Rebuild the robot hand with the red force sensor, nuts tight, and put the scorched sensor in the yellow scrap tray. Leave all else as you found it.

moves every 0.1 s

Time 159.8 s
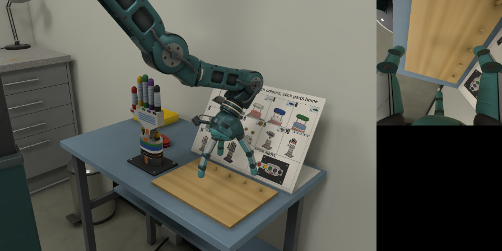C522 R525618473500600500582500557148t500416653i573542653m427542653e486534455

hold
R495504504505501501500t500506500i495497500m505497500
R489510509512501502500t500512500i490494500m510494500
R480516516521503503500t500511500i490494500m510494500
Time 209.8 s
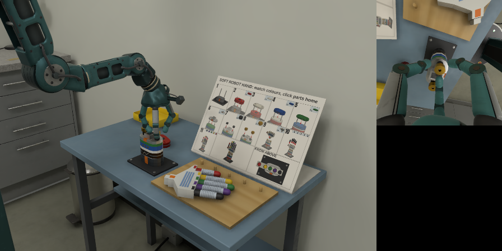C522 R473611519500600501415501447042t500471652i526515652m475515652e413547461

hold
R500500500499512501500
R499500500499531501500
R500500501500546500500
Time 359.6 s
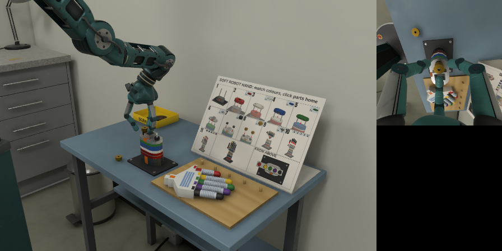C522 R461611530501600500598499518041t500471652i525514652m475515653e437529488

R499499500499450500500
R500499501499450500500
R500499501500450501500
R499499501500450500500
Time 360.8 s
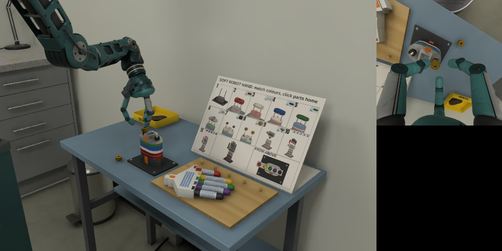C522 R457605530499600500430500572043t500470652i526515652m474515652e418539483

R468498501500461500500
R468502501500460500500
R469506501500460500500
R470515500500462500500
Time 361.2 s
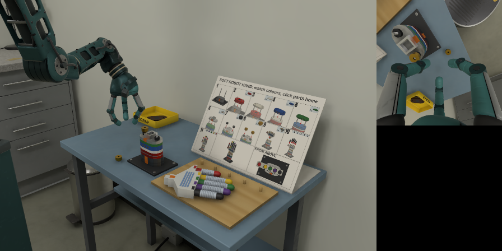C522 R444606531500600500403500523044t500470652i526515652m474515652e408545471

R472526500500465500500
R481540501501477501500
R491549501501489501500
R498548500
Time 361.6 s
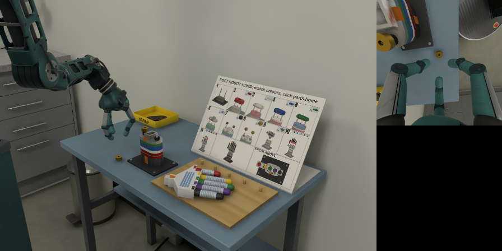C522 R436620530500600499401500487044t500470652i526515652m474515652e405547466

R500539500
R501526500
R500515500
R500507500
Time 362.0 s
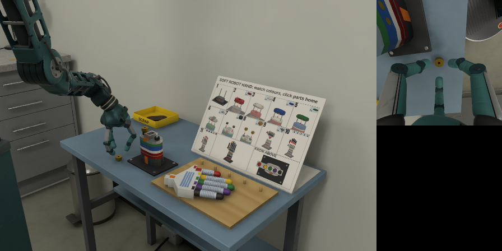C522 R436633531499600500401499487044t500470652i526515652m474515652e406546470

hold
hold
hold
hold
R500505500
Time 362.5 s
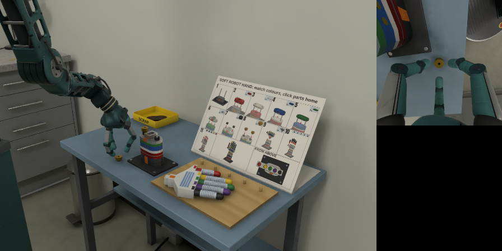C522 R436633531500600500401500487044t500470652i526515652m474515652e406546471

R500511499
R500513500
R500513500
R500511500
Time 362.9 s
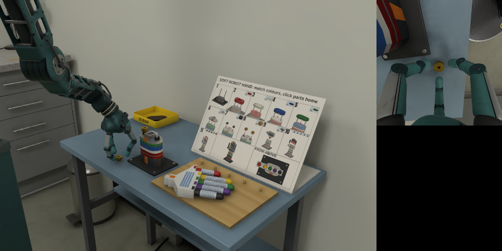C522 R436638530500600500401500487044t500470652i526515652m474515652e407544474

R500509499
hold
R500501500
R500500500
Rt500505500i496498500m504498500
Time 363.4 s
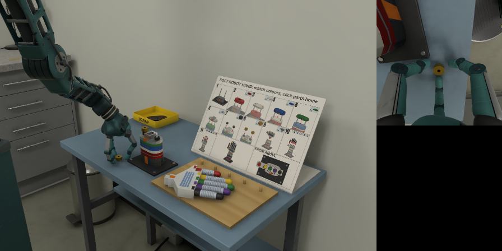C522 R436640530500600500401500487044t500470652i526515652m474515652e407544476

Rt500511500i491495500m509495500
Rt500512500i490494500m510494500
Rt500501500i498499500m502499500
Rt500504498i494497498m506497498
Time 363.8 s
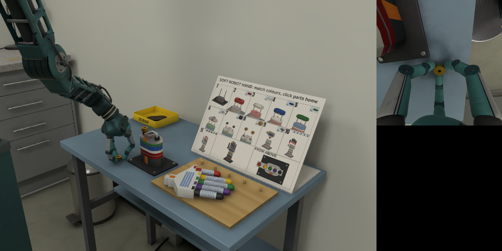C522 R436640530500600500401500487024t500480653i518510652m482511652e407544476

Rt500509496i489494495m511494495
Rt500514495i484491493m516491493
Rt500499500i501500500m500500501
Rt500502499i496498498m505497498
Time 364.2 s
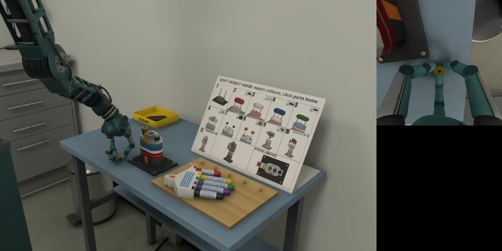C522 R436640530500600500401500487019t500483651i515509651m484509651e407544476

Rt500507497i490494495m511493494
Rt500509496i487493493m514492492
Rt500509496
hold
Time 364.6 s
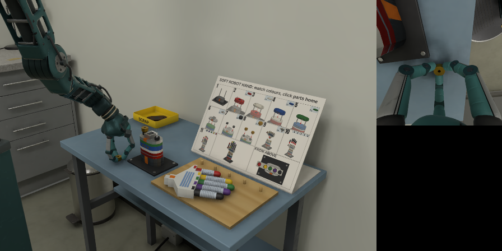C522 R436640530500600500401500487018t500483651i515509651m484509651e407544476

Ri489494494
hold
R500498500t500514493i482490489m520489488
R500494500t500517491i478488486m523487485
R500486500m524486484
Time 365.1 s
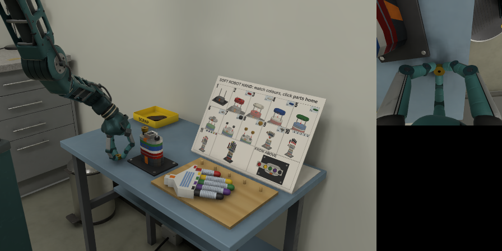C522 R436639530500600500401500487017t500483651i514508650m484509651e407544475

R500475500
R500464500
R500455500
R501449500
